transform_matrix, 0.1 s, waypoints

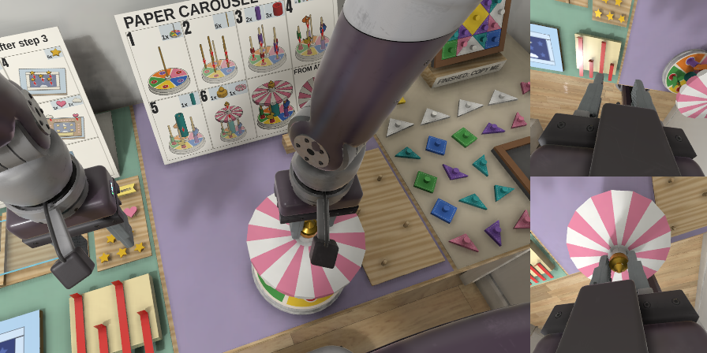R 333 -15 982, 0 0 -100, -16 -99 0, 29. L 375 251 1031, 0 0 -100, 0 -100 0, 46. Base. Camera 149 109 1469, 49 -16 -86, -31 -95 0
right matrix: 0.987 -0.163 0.005 0.333 -0.163 -0.987 0.000 -0.015 0.005 -0.001 -1.000 0.982; gripper: 0.029
left matrix: 1.000 0.002 -0.005 0.375 0.002 -1.000 0.000 0.251 -0.005 0.000 -1.000 1.031; gripper: 0.046
base: 0.000 0.000 0.000

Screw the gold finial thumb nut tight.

right matrix: 0.494 -0.870 0.005 0.332 -0.870 -0.494 0.004 -0.014 -0.001 -0.007 -1.000 0.980; gripper: 0.000
left matrix: 1.000 0.002 -0.004 0.376 0.002 -1.000 -0.003 0.251 -0.004 0.003 -1.000 1.030
